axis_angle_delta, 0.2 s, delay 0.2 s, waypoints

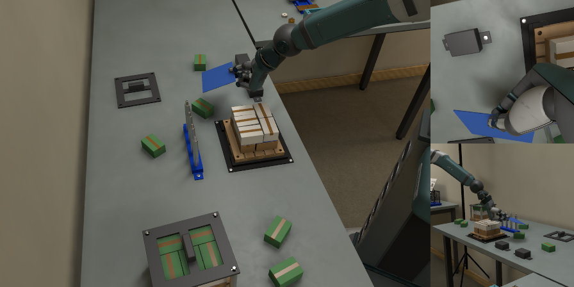R -51 -642 131, -23 -93 -30, 17 26 -95, 0, tips 15 39 125, 17 51 125, 6 45 62. Base. Camera 762 -290 769, -61 -31 -72, -45 89 -1

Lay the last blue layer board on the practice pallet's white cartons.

position: 1.0 2.4 0.5; rotation: -0.29 0.16 -0.94 0.2; thumb: 0.2 1.0 -0.3; index: 0.0 -0.4 -0.2; middle: 0.0 -0.1 0.1
base: 0.1 0.0 0.0
